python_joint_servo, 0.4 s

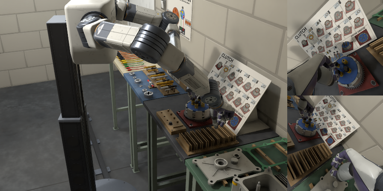R joints 104 51 -145 90 -38 13 130, 566 -296 1022, 0 0 -100, 71 70 0, 10, tips 15 34 124, 23 59 125, 6 59 126, -10 40 66, -21 39 59. L joints 73 14 -110 97 38 -88 123, 506 28 978, -1 0 -100, -89 -46 1, 0, tips 15 -36 124, 16 -58 125, 6 -44 67, -10 -40 59, -21 -40 54. Torso joints 898. Base. Camera 290 -1413 1746, -2 89 -46, 100 1 -2
right.servo_j([1.808, 0.890, -2.530, 1.576, -0.672, 0.229, 2.261])
right.gripper.move(0.010)
right.move_thumb(0.015, 0.034, 0.124)
right.move_index(0.023, 0.059, 0.125)
right.move_middle(0.006, 0.059, 0.126)
right.move_ring(-0.010, 0.040, 0.066)
right.move_little(-0.021, 0.039, 0.059)
left.servo_j([1.271, 0.247, -1.912, 1.691, 0.655, -1.544, 2.144])
left.gripper.move(0.000)
left.move_thumb(0.015, -0.036, 0.124)
left.move_index(0.016, -0.058, 0.125)
left.move_middle(0.006, -0.044, 0.067)
left.move_ring(-0.010, -0.040, 0.059)
left.move_little(-0.021, -0.040, 0.054)
torso.move(0.898)
base.move(0.000, 0.000, 0.000)

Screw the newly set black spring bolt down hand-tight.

right.servo_j([1.800, 0.893, -2.523, 1.572, -0.671, 0.230, 2.256])
right.move_thumb(0.016, 0.035, 0.124)
left.servo_j([1.434, 0.435, -2.116, 1.810, 0.515, -0.832, 1.520])
left.move_thumb(0.017, -0.054, 0.118)
left.move_index(0.019, -0.040, 0.118)
left.move_middle(0.006, -0.044, 0.063)
left.move_ring(-0.010, -0.042, 0.056)
left.move_little(-0.021, -0.041, 0.052)
torso.move(0.900)
